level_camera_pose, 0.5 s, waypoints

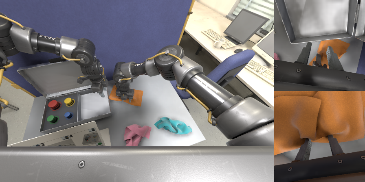R -75 655 360, 0 100 0, 98 0 -19, 43. L -206 538 352, -1 100 0, 5 0 100, 40. Base. Head 0 56. Camera 670, 0 83 56, 100 0 0
R481664340500600500598500481043 L448635338499600500505500600040 B500500500 E500500

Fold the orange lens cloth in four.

R481660340499600500598501481046 L449635338
